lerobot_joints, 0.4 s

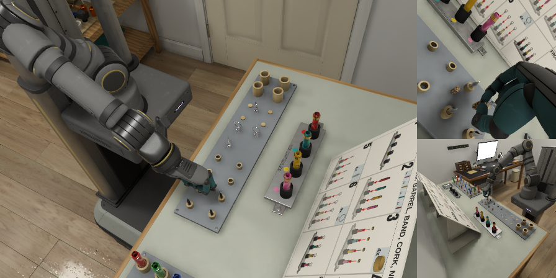R joints 111 31 91 123 -22 27 -21, 434 -137 909, 0 0 -100, 99 15 0, 0, tips 15 29 91, 16 45 92, 6 37 55. Torso joints 470. Base. Camera 731 -416 1636, -39 45 -80, 84 53 -12
{"j1.pos": 110.9, "j2.pos": 30.8, "j3.pos": 90.8, "j4.pos": 123.1, "j5.pos": -21.6, "j6.pos": 26.6, "j7.pos": -20.7, "grip.pos": 0, "thumb_x.pos": 14.7, "thumb_y.pos": 28.7, "thumb_z.pos": 90.7, "index_x.pos": 15.9, "index_y.pos": 44.7, "index_z.pos": 92.1, "middle_x.pos": 5.7, "middle_y.pos": 36.6, "middle_z.pos": 55.4, "t1.pos": 470.2, "forward.pos": 0.0, "left.pos": 0.0, "turn_left.pos": 0.0}

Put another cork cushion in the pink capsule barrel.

{"j1.pos": 83.9, "j2.pos": 25.6, "j3.pos": 78.1, "j4.pos": 106.1, "j5.pos": -20.1, "j6.pos": 33.9, "j7.pos": -10.4, "grip.pos": 0, "thumb_x.pos": 15.6, "thumb_y.pos": 33.4, "thumb_z.pos": 88.5, "index_x.pos": 16.6, "index_y.pos": 40.6, "index_z.pos": 89.9, "middle_x.pos": 5.7, "middle_y.pos": 37.1, "middle_z.pos": 54.4, "t1.pos": 470.2, "forward.pos": 0.2, "left.pos": 0.0, "turn_left.pos": 0.0}
